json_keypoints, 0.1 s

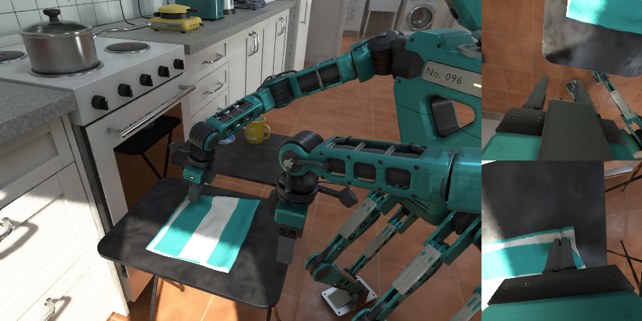R 574 -323 599, 15 -15 -98, -70 -71 0, 3. L 489 25 705, 1 -1 -100, -70 -71 -1, 52. Camera 756 357 1160, -37 -76 -53, -90 43 1
{"right": {"points": [555.9, -305.2, 716.7, 582.3, -314.4, 599.4, 566.1, -330.9, 599.3]}, "left": {"points": [487.7, 25.9, 825.3, 463.8, -0.6, 705.2, 514.6, 51.1, 705.5]}}

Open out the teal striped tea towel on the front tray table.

{"right": {"points": [556.1, -305.2, 714.7, 593.9, -302.6, 597.4, 554.5, -342.7, 597.3]}, "left": {"points": [487.8, 25.7, 825.1, 463.9, -0.7, 704.9, 514.7, 51.0, 705.3]}}
